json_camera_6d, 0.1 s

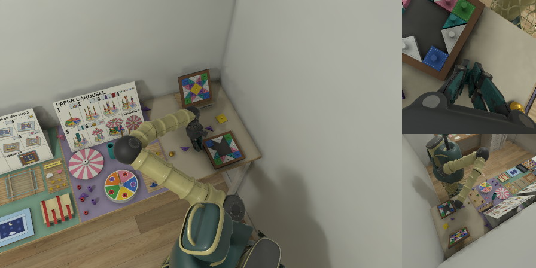R -18 70 1851, 13 74 65, -80 47 -37, 10. Base. Camera 2452, 10 -51 -85
{"arm": {"position": [-0.018, 0.070, 1.851], "rotation": [0.584, 0.474, -0.659, -0.801, 0.471, -0.371], "gripper": 0.010}, "base": [0.000, 0.000, 0.000]}

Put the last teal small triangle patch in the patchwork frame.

{"arm": {"position": [-0.017, 0.066, 1.845], "rotation": [0.590, 0.470, -0.656, -0.795, 0.477, -0.374], "gripper": 0.000}, "base": [0.000, 0.000, 0.000]}
